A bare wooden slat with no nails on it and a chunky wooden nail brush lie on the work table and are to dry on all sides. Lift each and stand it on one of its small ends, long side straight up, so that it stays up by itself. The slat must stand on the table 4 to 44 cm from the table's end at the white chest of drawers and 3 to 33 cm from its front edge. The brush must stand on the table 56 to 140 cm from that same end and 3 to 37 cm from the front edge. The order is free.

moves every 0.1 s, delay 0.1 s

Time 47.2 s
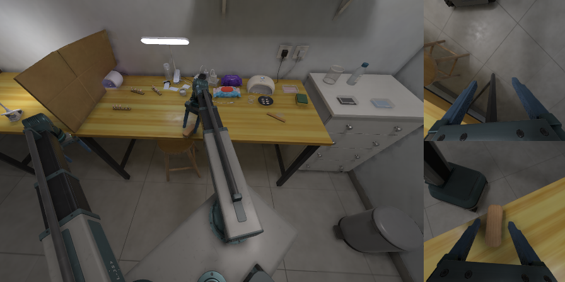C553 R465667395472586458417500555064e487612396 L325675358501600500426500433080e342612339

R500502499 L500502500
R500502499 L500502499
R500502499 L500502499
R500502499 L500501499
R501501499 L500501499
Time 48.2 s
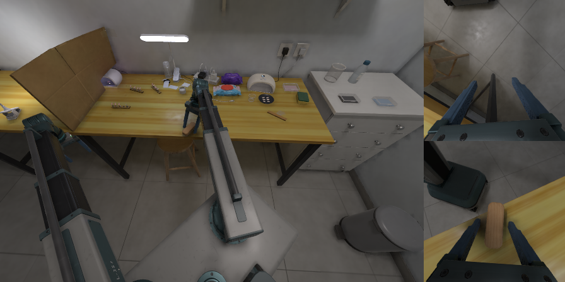C553 R465667395472586458417500555064e487612396 L325675358501600500426500433080e342612339

R500499499
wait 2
R500499499500500500495
hold
R501499499500500500495
R501498499500500500495
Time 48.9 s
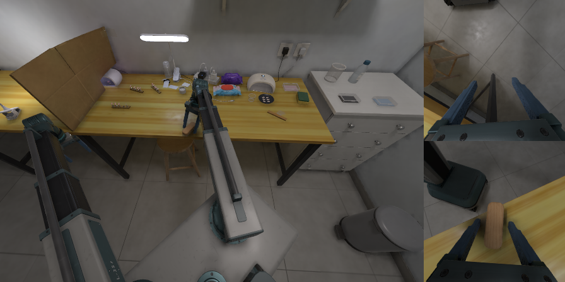C553 R465667395472586458417500555062e487612396 L325675358501600500426500433080e342612339

R500498500500500500495
hold
R500499499500500500495
hold
R501498499500500500495
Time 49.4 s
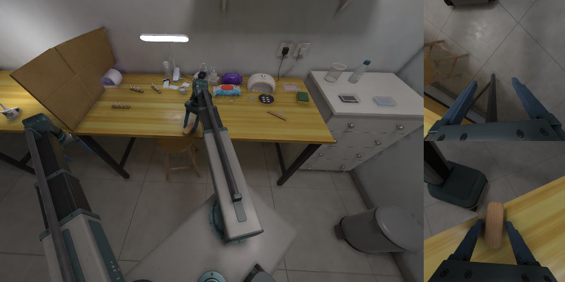C553 R465667395472586458417500555054e487612396 L325675358501600500426500433080e342612339

hold
R500499499500500500495
hold
R500498499500500500495
hold
R501499500500500500495
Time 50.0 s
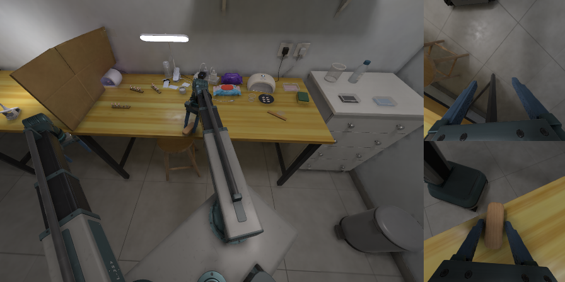C553 R465667395472586458417500555049e487612396 L325675358501600500426500433080e342612339

hold
hold
R500498499500500501495
hold
R500499499500500500495
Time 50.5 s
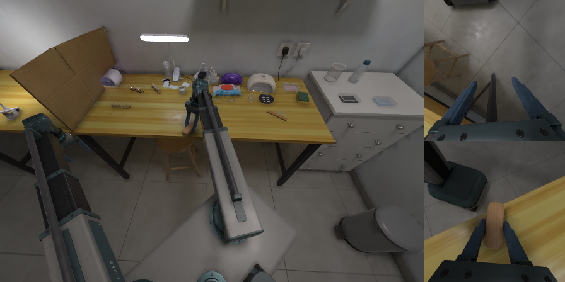C553 R465667395472586458417500555039e487612396 L325675358501600500426500433080e342612339

hold
R500499499500500500495
hold
R500499499500500500495
R500499499500500500504
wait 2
R500498499 L500498499
R500494499e500495500 L500494499e500495500
R500486499e500487500 L500486499e500487500
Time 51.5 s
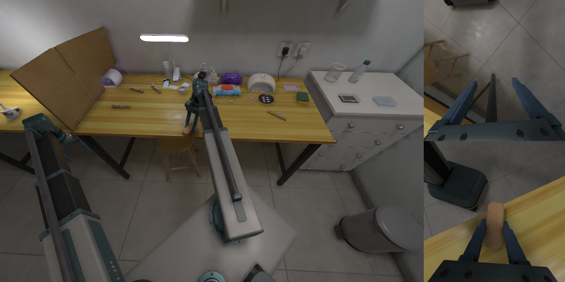C553 R465667395472586458417500555035e487612396 L325675358501600500426500433080e342612339

R500477499e500481502 L500477499e500481500
R500471499e501478503 L501471499e500478500
R501470500e502478504 L501469500e500478500
R501471500e501478503 L500470500e500478500
R500472499e500479501 L500470499e499479500
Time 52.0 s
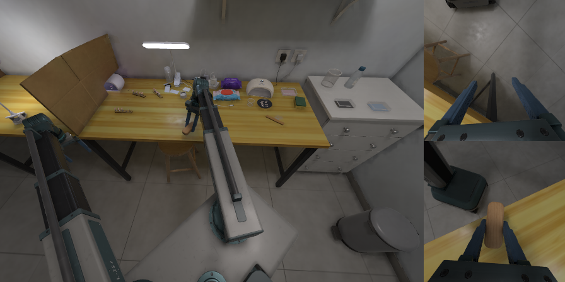C553 R465666396471585456417500555035e487613397 L325675358501600500426500433080e342613339

R500473499e500478500 L500471499e500478500
R500478499e498478497 L500475499e500478500
R500486499e498485497 L500484499e500485500
hold
hold
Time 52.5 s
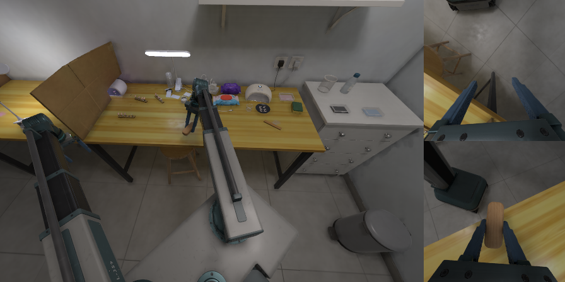C553 R465667395472586458417500555035e487612396 L325675358500600500426500433080e342612339

hold
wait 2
R501499500501500500500
R501501500502500499500
R501502500503500498500
R501503501504500497500
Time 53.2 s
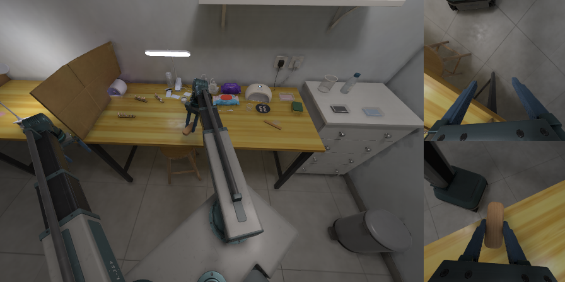C553 R465668396473587459417500555035e487612396 L325675358501600500426500433080e342612339

R502503502505500497500
R503504503506500497500
R503505503506500496500
R503505504507500495500
R503505504508500495500
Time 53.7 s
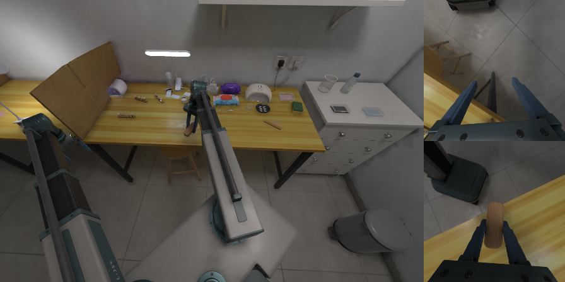C553 R466671398479592468417500555035e485612392 L325675358501600500426500433080e342612339

R504505505509500494500
R504505506510500494500
R505504507510500494500
R505503507511500493500
R505502508512500492500
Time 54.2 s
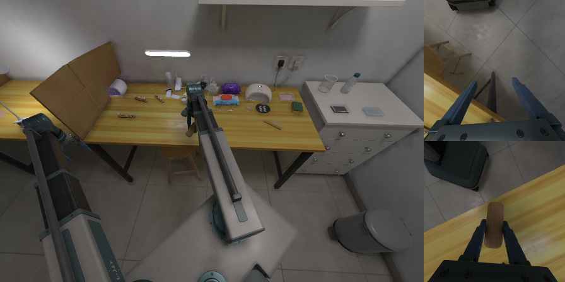C553 R469674402491599487417500555035e481612385 L325675358501600500426500433080e342612339

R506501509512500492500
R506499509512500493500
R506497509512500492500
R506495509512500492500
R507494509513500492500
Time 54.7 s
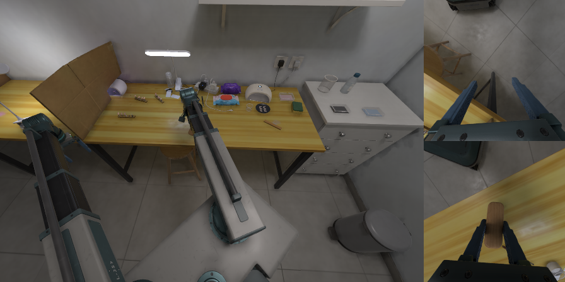C553 R471675407505600507417500555035e477612378 L325675358501600500426500433080e342612339

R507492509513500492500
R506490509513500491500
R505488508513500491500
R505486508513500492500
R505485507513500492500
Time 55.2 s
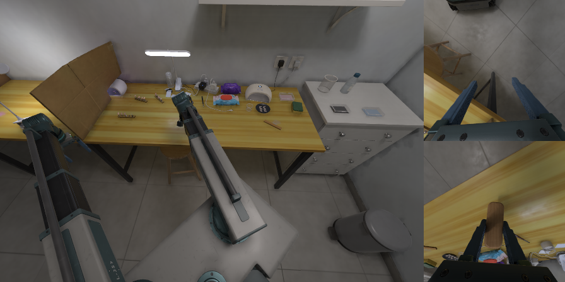C553 R475670412521593531417500555035e472612369 L325675358501600500426500433080e342612339

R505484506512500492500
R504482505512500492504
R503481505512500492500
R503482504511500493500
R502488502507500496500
